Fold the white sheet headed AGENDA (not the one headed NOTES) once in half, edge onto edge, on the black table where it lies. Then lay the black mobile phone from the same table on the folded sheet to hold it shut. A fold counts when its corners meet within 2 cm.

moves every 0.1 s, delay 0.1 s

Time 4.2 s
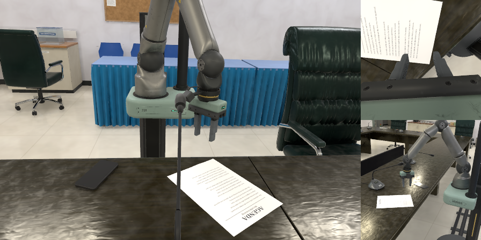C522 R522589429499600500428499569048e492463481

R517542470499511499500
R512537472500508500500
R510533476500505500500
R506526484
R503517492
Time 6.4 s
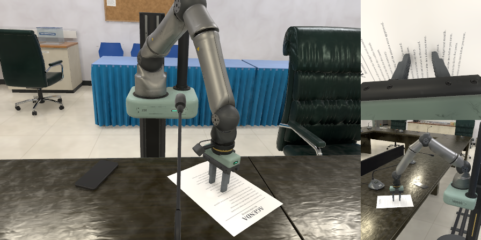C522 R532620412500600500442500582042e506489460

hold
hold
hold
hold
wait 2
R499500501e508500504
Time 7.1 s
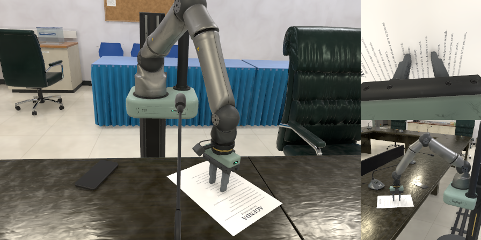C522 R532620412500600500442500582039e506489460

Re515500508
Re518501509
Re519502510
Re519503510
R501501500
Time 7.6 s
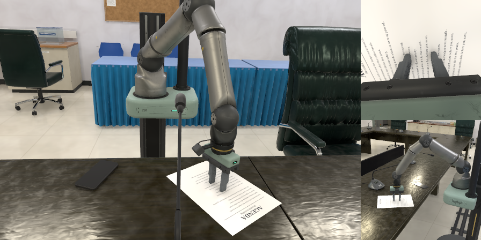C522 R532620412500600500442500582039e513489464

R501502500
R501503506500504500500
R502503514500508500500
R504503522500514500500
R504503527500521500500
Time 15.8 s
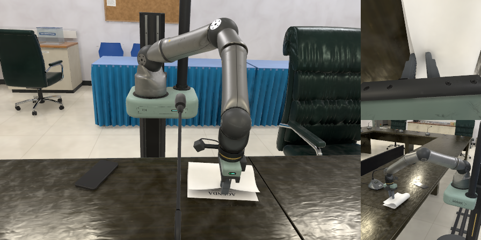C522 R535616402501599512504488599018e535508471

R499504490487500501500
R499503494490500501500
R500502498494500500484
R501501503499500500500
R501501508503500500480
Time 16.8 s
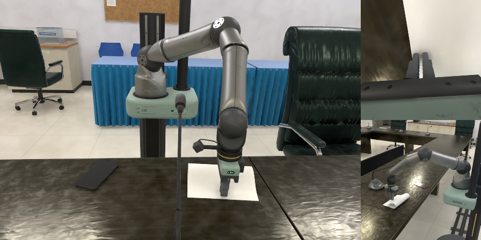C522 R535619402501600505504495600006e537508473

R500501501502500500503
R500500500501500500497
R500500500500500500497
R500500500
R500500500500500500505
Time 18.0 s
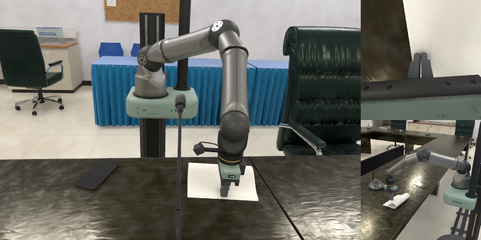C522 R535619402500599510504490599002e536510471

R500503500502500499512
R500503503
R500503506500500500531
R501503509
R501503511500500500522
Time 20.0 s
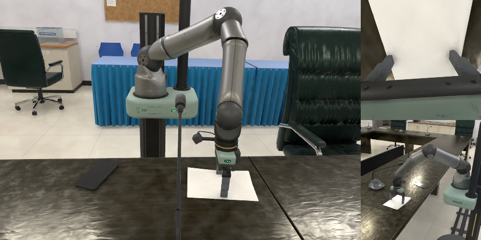C522 R535620415500600498505502600110e540500483

R500494501e503498506
R500485501499498500500
R501482502499491500500
R500485503500484501500
R500488506500478501500
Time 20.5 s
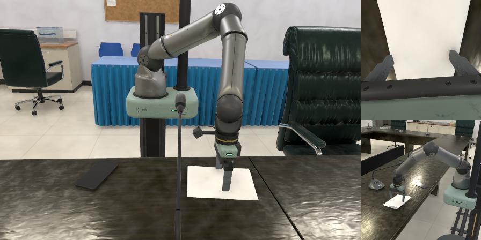C522 R535614416500600497495503600110e539496485

R501489509500474500500
R501491511501473500500
R501494511501473501500
R501496512500472501500
R501497513500472500500
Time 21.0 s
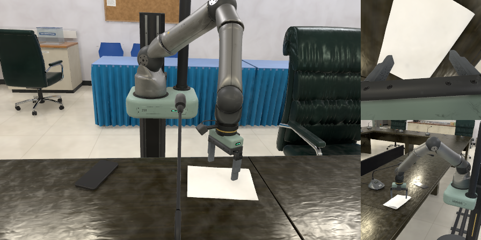C522 R536609421500600498448502585110e535488487

R500498513501473500500e493490502
R501500513501473501500
R501501513500473501500
R501502512500473500500
R501504511501473500500
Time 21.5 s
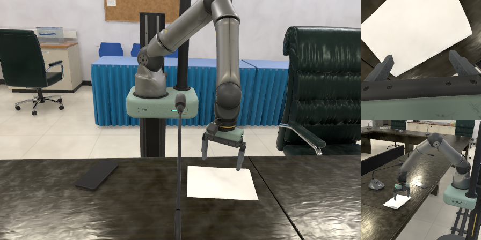C522 R536609428500600499412501547110e530482488

R501506510501473500500
R500507508501476501500
R500509504500481501500
R500513502500489500500
R499517500
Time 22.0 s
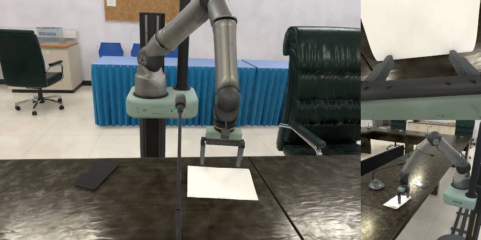C522 R536613432500600500400500505110e527480485

R500517500
R501515500
R500511500
R500508500
hold
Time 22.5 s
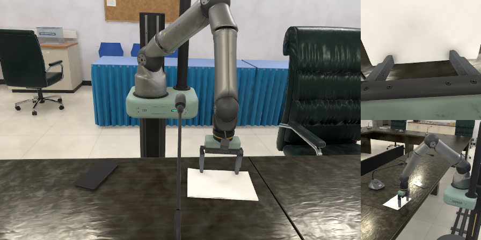C522 R536620432500600500400500504110e528485480

R500505500
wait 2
R498496501
R494486503
R483473508500501500500
R471467514500502500500e481469518
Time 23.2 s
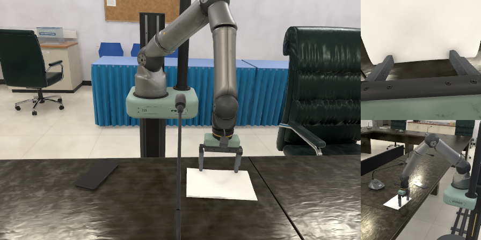C522 R535617433500600500400500504110e526483482

R459472516500503500500e475470514
R450480515500504500500e470474507
R444486511500505500500
R442490508501505500500
R442495503501505500500
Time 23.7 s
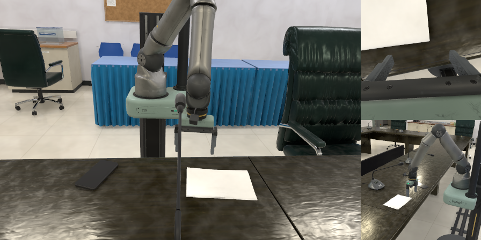C522 R511604440501600499401501511110e511468487

R442497500500505500500
R442499496500505501500
R441501492500505501500
R442503489500504500500e473505481
R443504487500504500500e474508479
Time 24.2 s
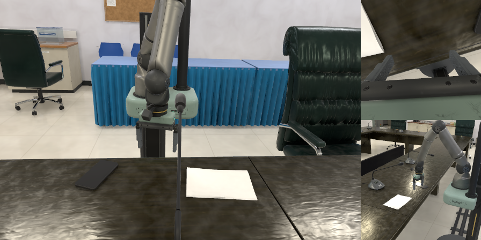C522 R479602438500600500402500520110e493464479

R445506484500505501500e472510478
R445508482500505501500e471513477
R450511482500504500500e473516477
R456514483500503500500
R465517486
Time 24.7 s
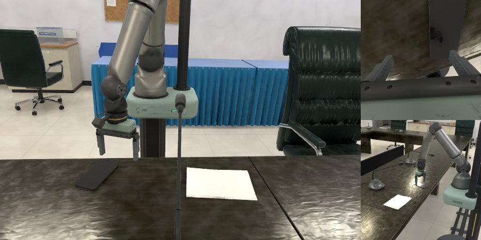C522 R449606429500600500404500528110e477470466

R475519489
R486517493
R494513497
R498507499
R500502500
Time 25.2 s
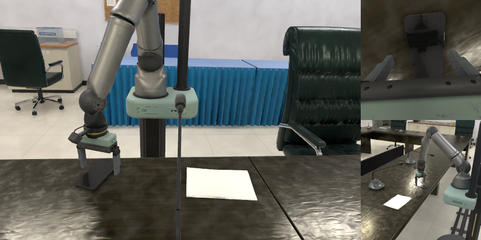C522 R437615423500600500404500529110e469479458

hold
hold
R495505501500500500496
R491509503
R493510502
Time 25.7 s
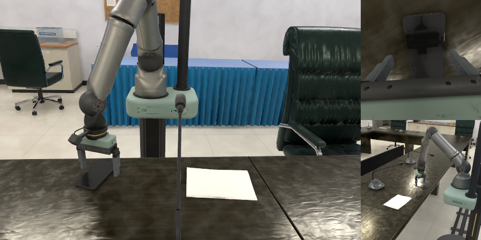C522 R436617424500600500404500529106e468480457

R498508501
hold
R500501500
R500500500500500500460
R500500500500500500460
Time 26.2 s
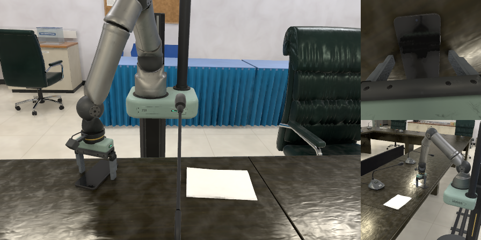C522 R434620424500600500404500529106e465482455

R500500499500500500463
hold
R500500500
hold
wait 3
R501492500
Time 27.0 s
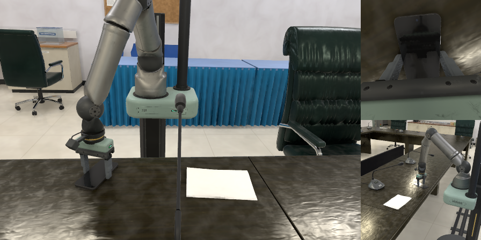C522 R434620424500600500404500529072e465482455

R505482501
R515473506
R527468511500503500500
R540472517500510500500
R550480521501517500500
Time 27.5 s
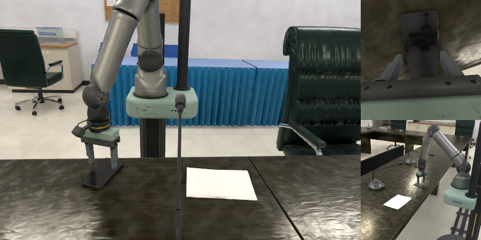C522 R441609427500600499405500531073e472473463

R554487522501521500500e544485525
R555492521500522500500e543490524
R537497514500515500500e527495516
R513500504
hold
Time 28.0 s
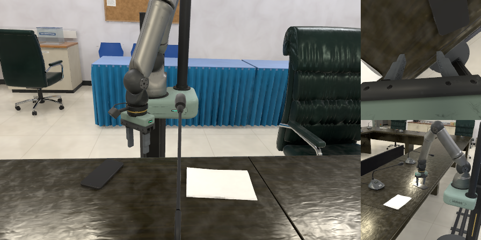C522 R467602438500600499421500561060e492465476

hold
R499499500500500500506
R492494497500498500500
R484490494500494500523
R468495488500488500500
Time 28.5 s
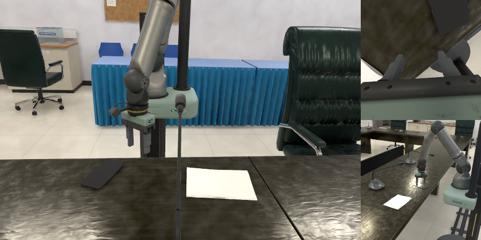C522 R466601437500600499420500560066e491465477

R455503482500482500518
R451513481501481500500
R456521483501484500500
R468527488500490500500
R481529493499495500500
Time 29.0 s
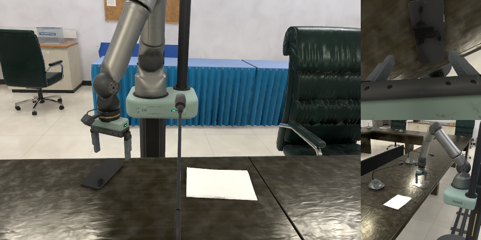C522 R444605428500600501406500535108e476471466

R493523497
R498514499
R499506500
hold
hold
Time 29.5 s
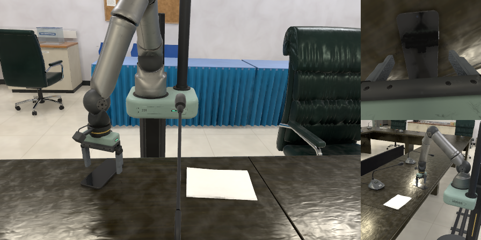C522 R439616426500600500405500531108e469478459

R501506500
R501511500
R500511500
R500507500
R500504500
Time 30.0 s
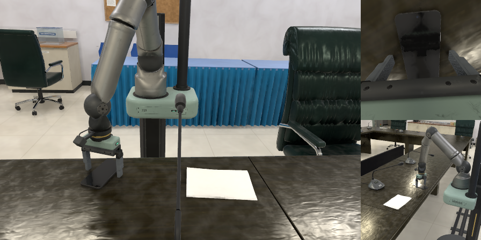C522 R439619426500600500405500531108e468480457

hold
hold
R500500500500500500460
R500500500500500500460
R500500500500500500460
R500500500500500500483
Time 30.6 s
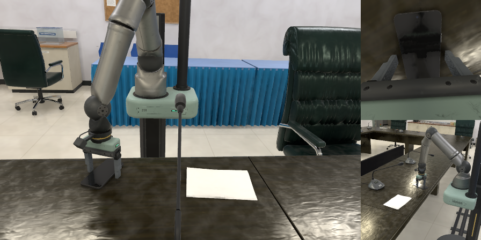C522 R439620426500600500405500531077e467481456

hold
hold
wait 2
R501492500e509496503
R504483500e514490508
R514473502
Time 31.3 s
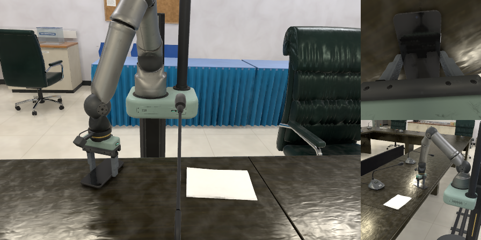C522 R439618426500600500405500531072e468480457

R525467503500502500500
R539471508500510500500
R548479513501518500500
R553486516501521500500
R555491516500522500500
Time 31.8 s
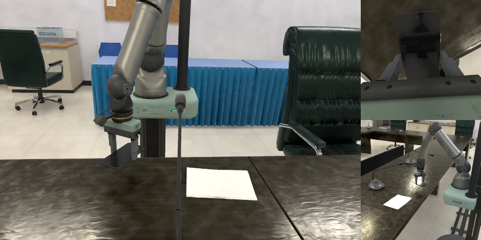C522 R459604431500600500412500548072e484469469

R555496515500523500500
R555498514500524500500e542500523
R557500511500524500500
R558501506500524500500
R557502499500525500500
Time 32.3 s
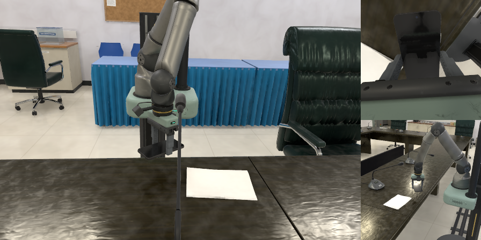C522 R489602439500600500442500581072e507467483

R557503492500525500500
R555505485500524499500
R552506478500523499500
R546507471500521500500e533531502
R541508467500518500500e529533497
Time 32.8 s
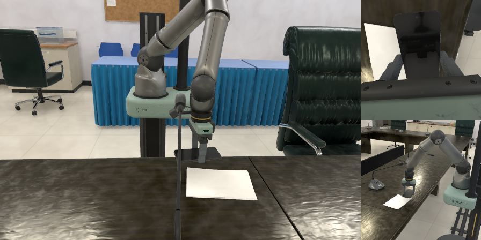C522 R520605432500600500484499599072e528477491

R534509466499515500500
R526509468499511499500
R517510476
R509510484
hold
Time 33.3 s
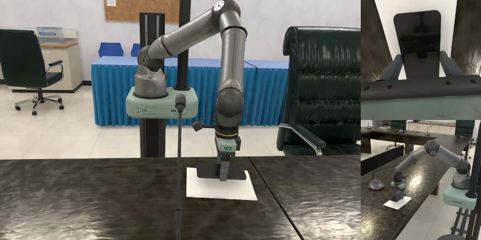C522 R535610416500600500504500600072e539493487

R500501498500501500500
hold
hold
R500507500
R500514500
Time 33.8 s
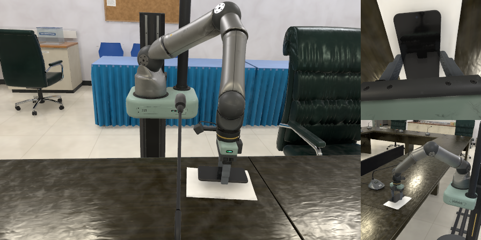C522 R535612415500600500505500600072e539495485

R500517500
R499515500
R500510500
R500506500
hold
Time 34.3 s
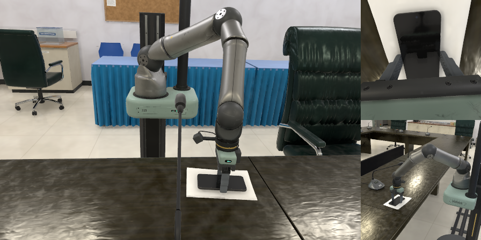C522 R536619415500600500505500600072e540500482

hold
R500500500
hold
R500500500500500500510
hold
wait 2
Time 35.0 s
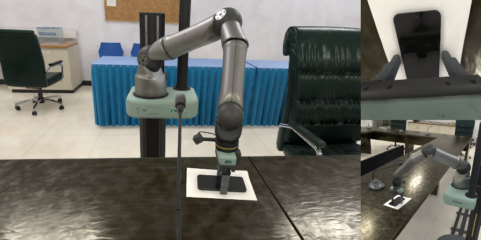C522 R535620415500600500505500600082e540500482

R500500500500500500510
R500499500
R500497500
R500488502
R500477506500500500506
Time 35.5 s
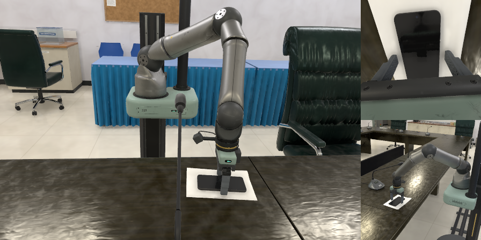C522 R535619415500600500505500600092e540500482

R499465517e499474524
R499459528500499500509
R500460538
R499465543500500501503
R499474539
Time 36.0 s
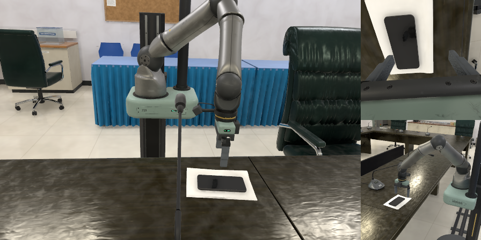C522 R535599429500600499504501600110e537484496

R499482532
R500491518501500500500
hold
hold
hold
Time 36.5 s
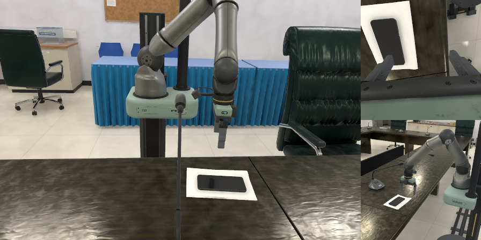C522 R534592440500600500504500600110e533474509

hold
hold
hold
hold
hold
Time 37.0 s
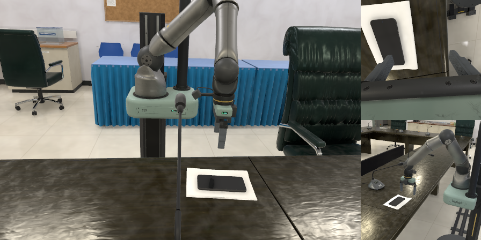C522 R535592440500600500504500600110e533474508

hold
hold
hold
hold
hold
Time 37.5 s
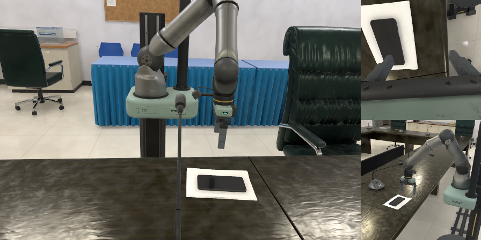C522 R535592440500600500504500600110e533474508

done
